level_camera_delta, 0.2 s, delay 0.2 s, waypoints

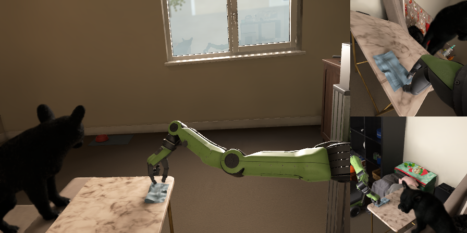R -127 601 1095, -3 100 -9, -93 -6 -35, 10, tips 15 29 125, 15 64 125, 6 44 75, -10 40 66. Camera 1221, -3 29 96, 99 10 0

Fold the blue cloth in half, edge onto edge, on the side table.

R499504500499500501501t500500500i500501500m500500499r500500500
